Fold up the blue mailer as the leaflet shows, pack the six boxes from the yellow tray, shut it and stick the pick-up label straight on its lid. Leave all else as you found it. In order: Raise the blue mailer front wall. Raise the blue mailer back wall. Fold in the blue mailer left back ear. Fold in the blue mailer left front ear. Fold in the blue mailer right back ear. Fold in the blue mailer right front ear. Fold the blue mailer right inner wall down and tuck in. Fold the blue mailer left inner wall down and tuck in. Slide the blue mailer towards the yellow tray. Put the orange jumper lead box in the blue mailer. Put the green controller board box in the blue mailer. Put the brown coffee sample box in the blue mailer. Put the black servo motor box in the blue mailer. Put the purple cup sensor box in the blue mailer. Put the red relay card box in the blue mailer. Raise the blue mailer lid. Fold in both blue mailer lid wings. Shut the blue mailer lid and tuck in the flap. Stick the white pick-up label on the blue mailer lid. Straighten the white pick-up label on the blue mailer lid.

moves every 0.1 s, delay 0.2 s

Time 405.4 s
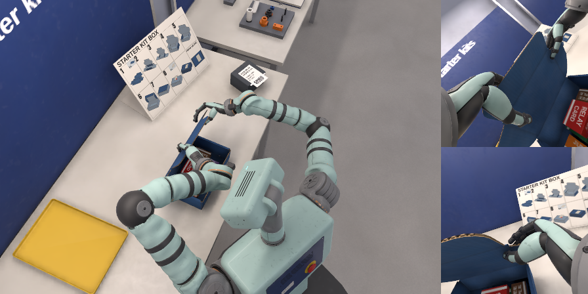C559 R482783447433547442437505577017t512524605i518553605m504554605e594790443 L474775405465588531553546429058t513496604i517426606m503426605e448713334

R500498499500501501500 L499499499 B499496504
L498499499500501501500 B499495504
R499499498500501500500 L498499498 B498494505
L498499499500501500500 B498494506
R500498498500501500500 L498499498500502500500 B498493506
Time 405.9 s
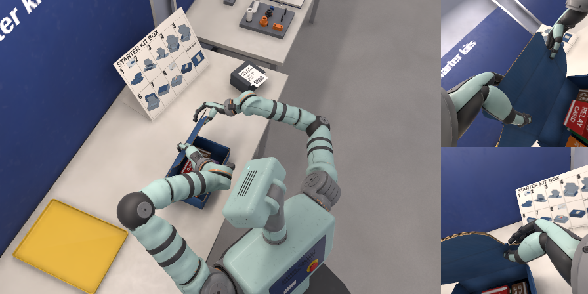C559 R482783448432546442437504577016t513525605i518553605m504554605e594790444 L474775406465588532552547429058t513496604i518426605m503426605e448714334

R498498499500502500500 L496499498500502500500i499501500 B498492507
R498498499 L496499499 B498491508
R499498498500502500500t500501499 L497499499500502500500 B498491508
R499498498 L497499499i500501501 B497490508
R498498498501502500500 L495499499501502500500 B497489509
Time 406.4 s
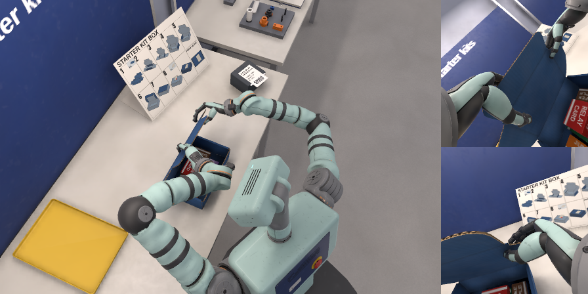C559 R482783447433546442437504577015t513526605i518553605m504554605e595790447 L473775405465588531553546429058t513496604i518426605m503426605e449715331

R499498499500502500500 L496498499501502500500 B497489510
R499498499500502500500 L496499499500502500500 B497488510
R498498498500502500500t501501500 L495499499500502500500i500501500 B497488511
R499498498500502500500t501501500 L495499499500502500500 B497487511
R498499498500502500500 L494499498500502500500 B496486511
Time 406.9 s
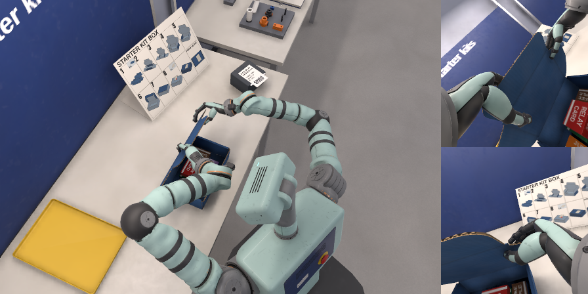C559 R482783447433546442437504577016t512526604i518553605m504554605e595790451 L474775405465588531552546428058t513496604i518426606m503426605e451718328

R499499499500503500500t501500500 L495499499500503500500 B496486512
R499498498501503500500 L495499499500503500500 B496486513
R498498498501502500500 L494499499501502500500 B496486513
R498498498500502500500 L494498499501502500500i500501499 B496485513
R498498498500503500500 L494498499500503500500 B497485513
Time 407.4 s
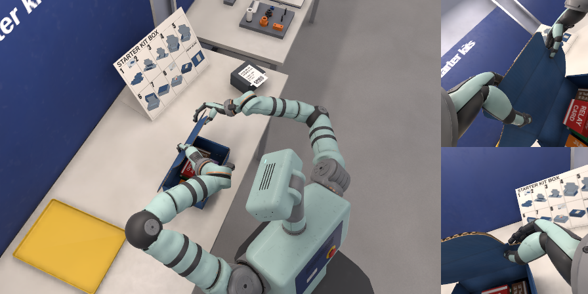C559 R482783447432546443437504578016t513525604i518553605m504554605e595790456 L474775405465588531552546428057t513496604i518426606m503426605e453720323

R498499498500503500500t500500501 L495499499500503500500 B496484514
R498499499500503500500 L494499499501503500500 B496484514
R499498498500503500500 L495498499500503501500 B496484514
R498498498500503500500 L494499499500503501500 B496484514
R498498498500503500500 L494499499501503500500 B496484514
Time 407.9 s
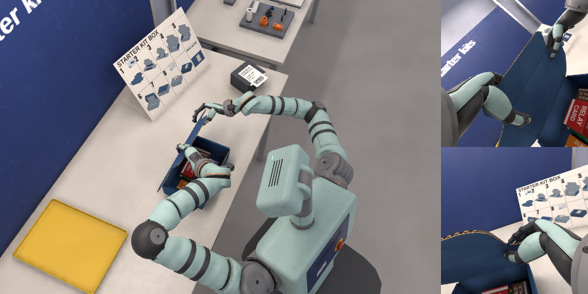C559 R482783447433546442437504577016t513525605i518553605m504554605e594790462 L473775405465588532553546429057t513496604i518426605m503426605e458723318

R498499498500503500500 L493499499500503500500i500500501 B496484514
R498499498500503500500t501501499 L493499499500503500500 B495483514
R498498498500503500500 L494498499 B495483514
R499498499500503500500 L495498499500502500500 B496484514
R499498499 L494499499500503500500 B496484514
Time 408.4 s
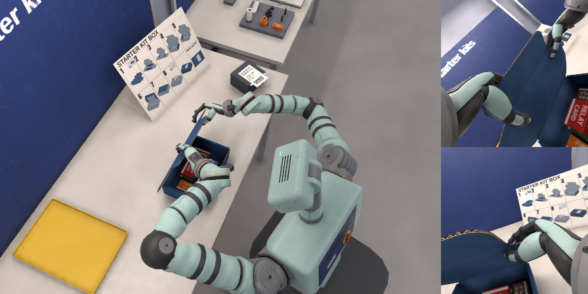C559 R481783447432546442437505578016t512525605i518553605m504554605e593791468 L473776405465588531552546428058t513496604i518426605m503426605e463726312

R498498498500502500500 L493499499501503500500 B496483514
R498498498501503500500 L494498499501503500500 B496484514
R499498499501503500500 L495499500500503500500i501501500 B496484514
R498498498500503500500 L494499499500503500500 B496484514
R498499499500503500500 L494498499500503500500 B496485514
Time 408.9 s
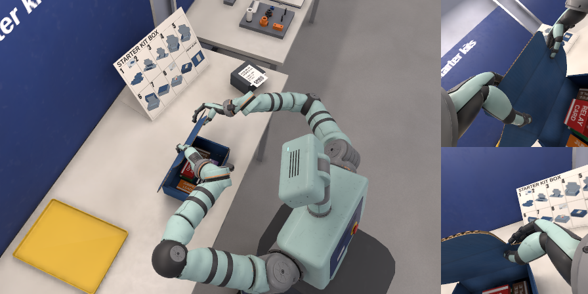C559 R481783447433546442437504577016t513525604i518553605m504554605e591792474 L473775405465588532553546429058t513496604i518426606m503426605e470729308

R499499498500503500500 L495499499500503500500 B496485513
R499498498500503500500 L495499499 B496485513
R499498499500502500500 L495499499501502501500i499500500 B496485513
R498498499500502500500 L495499499501503501500 B496486512
R499499498500502500500 L495498499500503500500 B496487511
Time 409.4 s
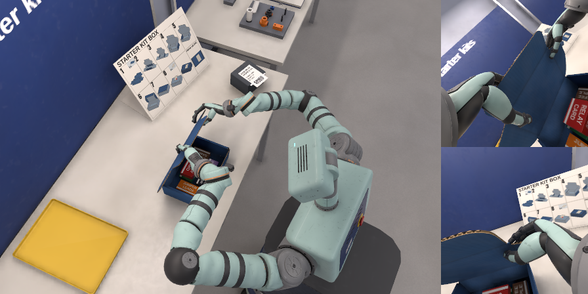C559 R481783446433546442437504577016t513525604i518553605m504554605e589793479 L473775404465588531553546429057t513496604i519426606m503426605e478731304

R499499498500503500500 L495498499 B497487511
R499498498 L496499499500502500500 B497487511
R499498499500502500500t500500501 L496499500500502500500 B497488511
R499498499500502500500 L496498500501502500500 B497488510
R499498498500502500500 L496498499501502500500i500500499 B497489509
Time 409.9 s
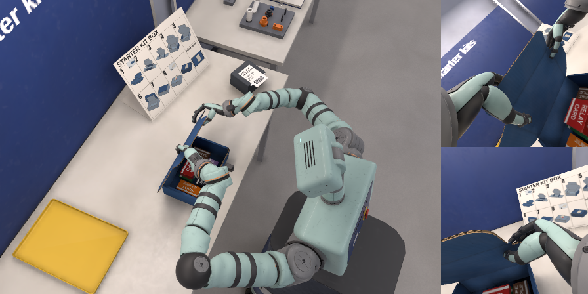C559 R481783446433546442437505577016t513525604i518553605m504554605e587793483 L473775404465588531553546429058t513496604i518426606m503426605e485732302

R499499499500502500500 L497499499500502500500 B497490509
Rt500500499 L497499499500502500500 B497490509
R500498499500502500500 L497499499 B498491508
R500498499 L498498500500501501500 B498492507
R499498499501501500500 L497498499500502501500i500501501 B498492507
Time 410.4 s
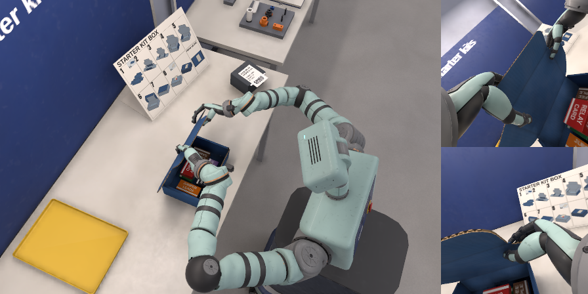C559 R481783446433546442436505577016t513525605i518553605m504554605e585794486 L473775404465588531553546429058t513496604i518426605m503426605e491734301

R500498499501501501500 L498498499 B498493506
R501498499500501501500 L499499499500501500500 B498494505
R500498499499501500500 L499499499 B499494505
R500498499500501500500 L499498499 B499495504
R500499499 L499499500500501500500i501500500 B499496503
